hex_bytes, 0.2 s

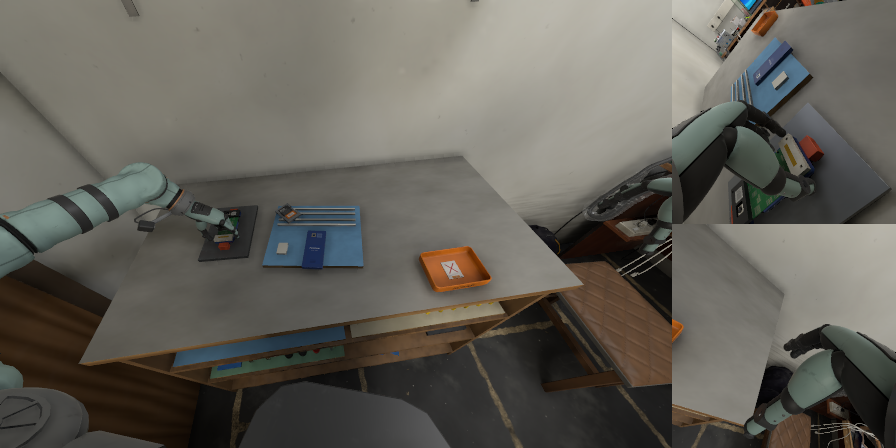R 482 293 248, 0 100 0, 15 0 99, 81, tips 13 -10 103, 18 89 104, 3 90 105. L -315 473 375, 0 100 -2, -100 0 -9, 40, tips 13 -3 104, 12 -75 106, 5 -37 59. Base. Head 8 41. Camera 510, -1 75 66, 100 2 0

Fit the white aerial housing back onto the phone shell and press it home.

8008008008008008000008008008008008008008008008007FF7D978780080080082380080080080080080080080580C800800800800800
